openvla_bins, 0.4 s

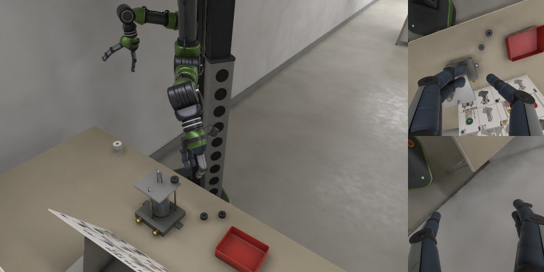R -412 -354 1479, -51 79 34, -77 -25 -59, 126, tips 0 -75 146, 12 74 147, -12 74 147. L -30 103 949, -3 81 59, 51 52 -68, 37, tips 0 28 145, 12 -26 147, -12 -27 147. Base. Camera 882, 4 -80 -59

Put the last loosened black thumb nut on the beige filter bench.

128 128 128 128 128 128 255 128 128 128 128 128 128 128 128 128 92 133 136 126 164 155 76 128 128 128 128 128 128 128 128 128 128 128 128
